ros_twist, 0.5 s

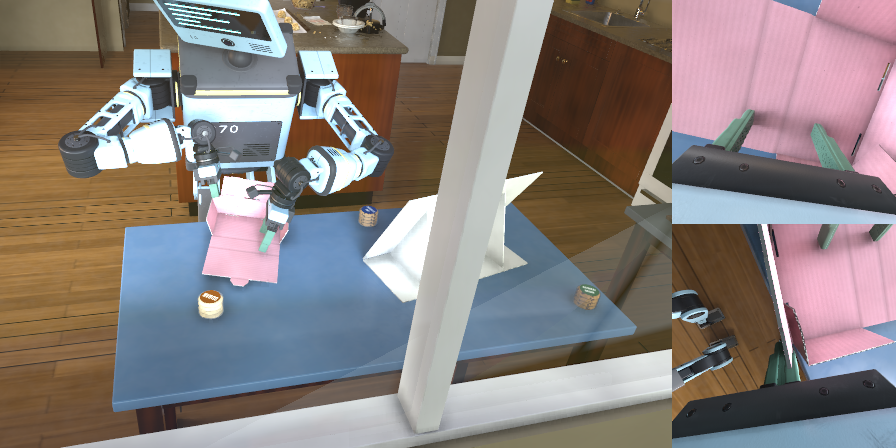R 358 -89 42, 27 17 -95, 96 -16 25, 0. L 518 21 21, -5 -34 -94, -99 16 0, 80. Base. Camera 1790 -167 882, -81 25 -53, 24 97 8

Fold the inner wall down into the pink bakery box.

right_twist: {linear: {x: -0.004, y: -0.007, z: -0.019}, angular: {x: 0.12, y: 0.03, z: -0.01}}
right_gripper: {position: 0.000}
left_twist: {linear: {x: -0.001, y: -0.003, z: -0.003}, angular: {x: 0.00, y: 0.00, z: 0.00}}
left_gripper: {position: 0.080}
cmd_vel: {linear: {x: 0.000, y: 0.000}, angular: {z: 0.000}}
